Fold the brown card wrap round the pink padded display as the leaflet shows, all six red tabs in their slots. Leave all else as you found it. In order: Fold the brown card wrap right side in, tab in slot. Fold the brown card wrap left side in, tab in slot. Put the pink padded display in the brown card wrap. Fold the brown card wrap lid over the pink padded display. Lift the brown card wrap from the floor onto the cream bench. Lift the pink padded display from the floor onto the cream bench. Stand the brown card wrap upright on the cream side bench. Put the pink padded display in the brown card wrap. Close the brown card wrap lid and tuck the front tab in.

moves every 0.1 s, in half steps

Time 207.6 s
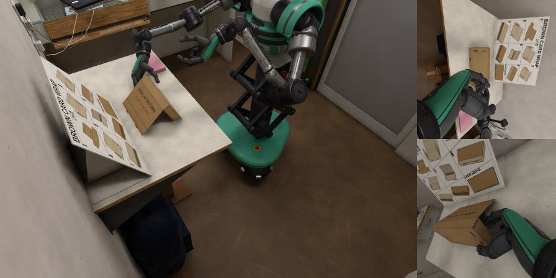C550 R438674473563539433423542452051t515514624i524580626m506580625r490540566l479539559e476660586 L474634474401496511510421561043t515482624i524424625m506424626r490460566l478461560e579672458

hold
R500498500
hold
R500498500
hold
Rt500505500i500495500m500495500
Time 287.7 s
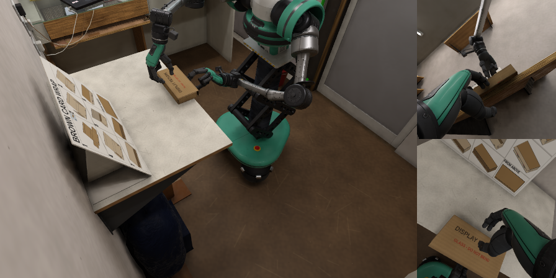C550 R455663477533594506422530446034t515523624i524571625m506571625r490541565l478539559e483624568 L480690494415528455524596513055t515488625i524418626m506418626r490460566l479461559e589682463

R512436539482502526500 L484500491
R507458567486502521500 L472500486
R503470580489504517500 L467500481e480494497
R506472581488504516500 L471498480
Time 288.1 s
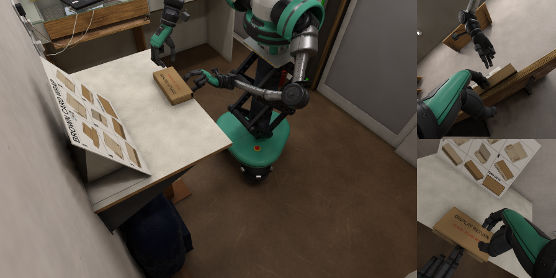C550 R456654490517598495417511446034t515523624i524571625m506571625r490541566l478539559e472619588 L474690491415528455524596513055t515488625i524418626m506418626r490460566l479461559e587681463

R507472580488504516500 L477498483
R506472574490504515500e484484584 L482498487
R503482548496502509500 L489498492
hold
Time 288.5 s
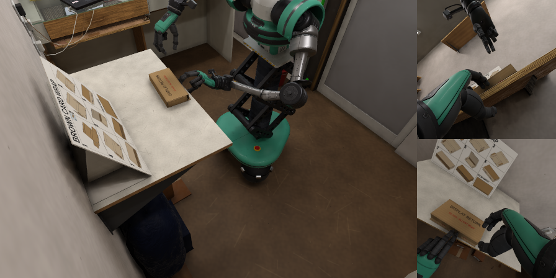C550 R457649503508599488415500447034t515523624i524571625m506571625r490541566l478539559e469616605 L471690489415527455524596513055t515488625i524418626m506418626r490460566l479461559e584680463

R500502500502500499500 L499502498
hold
hold
hold
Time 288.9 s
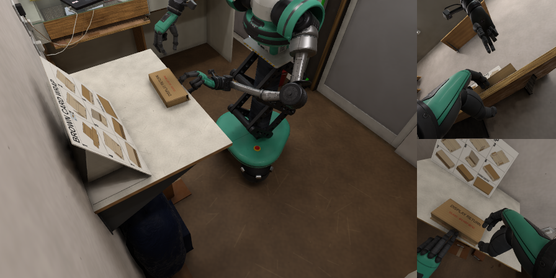C550 R457650502508599489415501447034t515523624i524571625m506571625r490541566l478539559e469617605 L471690488415528455524596513055t515488625i524418626m506418626r490460566l479461559e584681463

hold
L501498502
L504498503
hold
hold
